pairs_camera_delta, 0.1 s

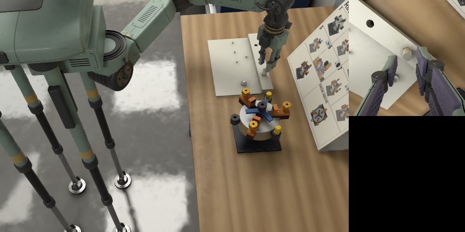R 322 -187 1297, 4 61 79, 65 58 -48, 28. Base. Camera 1009, -4 -61 -79

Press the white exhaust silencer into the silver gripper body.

position x=+0 y=+0 z=+0 rotation rx=+0.1 ry=+0.0 rz=-0.1 | base forward=+0 left=+0 turn_left=+0.0
